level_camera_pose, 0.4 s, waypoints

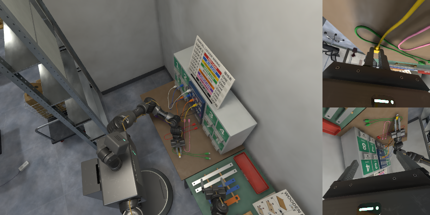R 181 1324 222, -3 57 82, -100 0 -4, 110. L -13 1618 488, 7 75 -66, 99 0 11, 15. Base. Camera 1643, -9 86 49, 100 10 0
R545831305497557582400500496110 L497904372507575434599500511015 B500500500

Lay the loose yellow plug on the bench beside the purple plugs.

R545831306 L495891372507575434599500511000
